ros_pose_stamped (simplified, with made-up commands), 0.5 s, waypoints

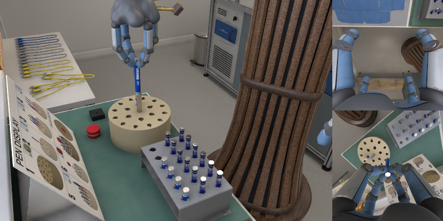R 608 -306 1142, 1 0 -100, 93 -37 1, 11, tips 0 -15 178, 15 -1 178, 0 16 177, -15 0 178. L 701 293 1149, 0 0 -100, 20 -98 0, 195, tips 0 110 179, 110 0 179, 0 -110 179, -110 0 179. Camera 1229 142 1482, -72 -41 -56, -50 87 1
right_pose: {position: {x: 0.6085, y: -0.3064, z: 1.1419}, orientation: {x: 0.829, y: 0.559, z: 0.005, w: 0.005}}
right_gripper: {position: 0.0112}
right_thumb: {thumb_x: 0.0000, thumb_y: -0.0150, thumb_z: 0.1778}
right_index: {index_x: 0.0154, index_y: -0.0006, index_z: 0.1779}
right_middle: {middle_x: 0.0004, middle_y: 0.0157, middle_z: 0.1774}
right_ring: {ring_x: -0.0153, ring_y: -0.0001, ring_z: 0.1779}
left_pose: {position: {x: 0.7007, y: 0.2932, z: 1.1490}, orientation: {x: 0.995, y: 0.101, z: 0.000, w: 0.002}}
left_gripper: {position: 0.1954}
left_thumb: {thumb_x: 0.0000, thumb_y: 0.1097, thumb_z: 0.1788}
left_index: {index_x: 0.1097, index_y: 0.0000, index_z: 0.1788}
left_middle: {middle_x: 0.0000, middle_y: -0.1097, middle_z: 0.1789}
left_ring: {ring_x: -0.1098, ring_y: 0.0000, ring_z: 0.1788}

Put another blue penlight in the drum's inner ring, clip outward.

right_pose: {position: {x: 0.5451, y: -0.4004, z: 1.0660}, orientation: {x: 0.910, y: 0.416, z: 0.000, w: 0.001}}
right_gripper: {position: 0.0000}
right_thumb: {thumb_x: 0.0000, thumb_y: -0.0089, thumb_z: 0.1746}
right_index: {index_x: 0.0043, index_y: -0.0004, index_z: 0.1720}
right_middle: {middle_x: 0.0003, middle_y: 0.0060, middle_z: 0.1726}
right_ring: {ring_x: -0.0043, ring_y: -0.0001, ring_z: 0.1720}
left_pose: {position: {x: 0.7006, y: 0.2931, z: 1.1491}, orientation: {x: 0.995, y: 0.101, z: 0.000, w: 0.001}}
